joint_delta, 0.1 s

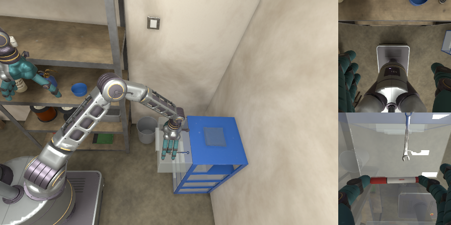R joints 25 41 -54 90 34 51 93, 369 -806 790, 0 7 -100, -100 -1 -1, 131, tips 0 -83 232, 37 131 228, 0 76 234, -37 132 229. L joints -39 10 0 108 -16 75 135, 452 -24 1184, 0 0 -100, 0 -100 0, 202, tips 0 120 232, 37 -117 234, 0 -117 234, -37 -117 234. Torso joints 5. Camera -264 -627 2049, 57 -13 -81, -5 -99 13

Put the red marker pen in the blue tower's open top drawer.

R527525528501524472481485t500506500i500500500m500492500r500500500 L500501500499500501500500
